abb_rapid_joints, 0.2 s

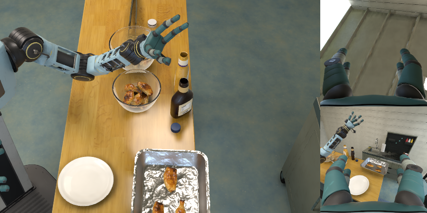R joints 19 12 7 140 77 -80 65, 418 -81 405, 44 90 -7, 89 -43 13, 112, tips 19 -66 131, 19 66 131, -19 66 131, -19 -66 131. L joints 8 36 32 115 -69 4 2, 498 488 547, 70 7 71, -33 92 23, 112, tips 19 66 131, 19 -66 131, -19 -66 131, -19 66 131. Torso joints 805. Camera 1116 -213 1438, -41 45 -79, 71 70 3
T_ROB_R: MoveAbsJ [18.6,12.3,7.2,139.6,77.4,-80.3,64.9], vmax, fine, tool0;
T_ROB_R: g_MoveTo 111.7;
T_ROB_R: Set_thumb [18.6,-65.8,131.2];
T_ROB_R: Set_index [18.6,65.7,131.2];
T_ROB_R: Set_middle [-18.6,65.7,131.2];
T_ROB_R: Set_ring [-18.6,-65.7,131.2];
T_ROB_L: MoveAbsJ [7.7,36.5,31.7,115.3,-68.7,3.5,1.8], vmax, fine, tool0;
T_ROB_L: g_MoveTo 111.7;
T_ROB_L: Set_thumb [18.6,66.0,131.1];
T_ROB_L: Set_index [18.6,-66.1,131.0];
T_ROB_L: Set_middle [-18.6,-66.1,131.0];
T_ROB_L: Set_ring [-18.6,66.0,131.1];
Set_torso [804.8];

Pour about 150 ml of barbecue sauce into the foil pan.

T_ROB_R: MoveAbsJ [18.7,12.3,7.3,139.6,77.5,-80.3,64.9], vmax, fine, tool0;
T_ROB_L: MoveAbsJ [10.3,26.3,22.4,116.5,-60.8,-23.4,25.9], vmax, fine, tool0;
T_ROB_L: Set_thumb [18.6,66.1,131.0];
T_ROB_L: Set_index [18.6,-66.2,131.0];
T_ROB_L: Set_ring [-18.6,66.2,131.0];
